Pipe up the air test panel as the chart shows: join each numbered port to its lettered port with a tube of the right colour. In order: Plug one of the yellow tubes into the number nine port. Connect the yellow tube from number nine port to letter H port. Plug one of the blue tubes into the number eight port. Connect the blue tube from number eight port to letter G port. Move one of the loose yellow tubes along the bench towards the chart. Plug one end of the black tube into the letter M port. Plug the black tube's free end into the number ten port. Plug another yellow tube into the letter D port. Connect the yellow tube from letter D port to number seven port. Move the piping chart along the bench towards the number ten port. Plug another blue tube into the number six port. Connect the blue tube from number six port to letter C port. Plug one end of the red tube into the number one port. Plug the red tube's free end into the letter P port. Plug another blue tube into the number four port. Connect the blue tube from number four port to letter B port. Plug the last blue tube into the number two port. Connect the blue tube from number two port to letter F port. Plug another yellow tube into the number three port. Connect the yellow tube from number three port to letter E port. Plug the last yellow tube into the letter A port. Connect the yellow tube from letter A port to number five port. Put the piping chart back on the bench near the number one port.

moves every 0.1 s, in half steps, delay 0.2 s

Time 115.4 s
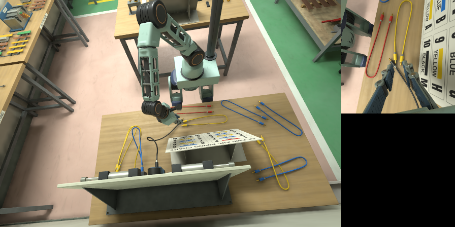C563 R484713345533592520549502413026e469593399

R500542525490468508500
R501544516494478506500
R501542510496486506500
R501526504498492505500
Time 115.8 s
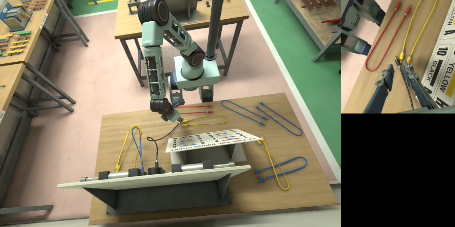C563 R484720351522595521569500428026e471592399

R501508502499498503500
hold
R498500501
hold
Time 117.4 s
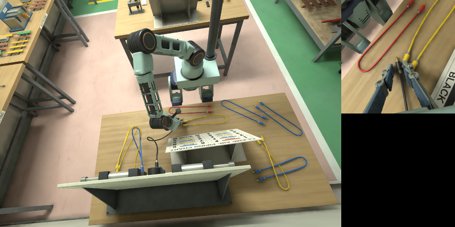C563 R484735352531587539579499438026e456610384

R501510502
R503514501
hold
hold
hold
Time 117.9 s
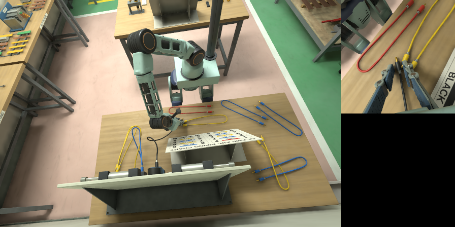C563 R485736352531587538579499438026e455610384

R499512503499498504500
R496502501500496506500
R492492496500494506500
R483492481
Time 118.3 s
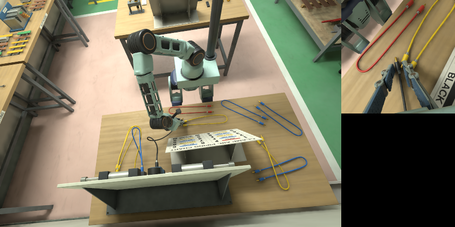C563 R485736352531587539579499439026e455610384

R474498467
R478514472
R487522486
R486516503
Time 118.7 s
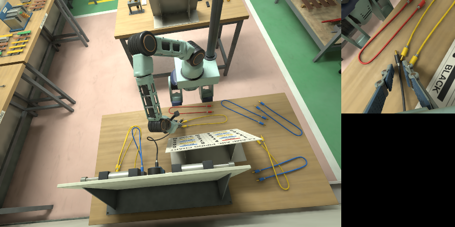C563 R480735347528588539581501441026e456611382

R475512513
R464512523
R459512529
R472512522
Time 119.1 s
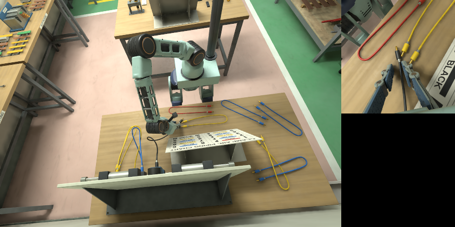C563 R478736347529587539581499441027e454613381

R492512513
R510510516
R523510524
R533512535
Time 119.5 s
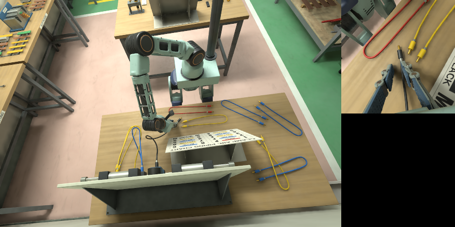C563 R475737350529588538581499441026e453612384

R533512535
R525512530
hold
hold
